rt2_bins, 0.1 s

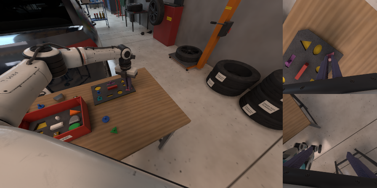R 337 -380 333, 0 0 -100, 0 -100 0, 128. L 581 254 30, 0 0 -100, -4 -100 0, 11. Base. Head 17 49. Camera 144 23 521, 62 19 -76, 30 -96 0

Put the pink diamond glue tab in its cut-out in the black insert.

0 128 128 128 128 128 128 0 128 128 127 128 128 128 205 128 128 128 128 128
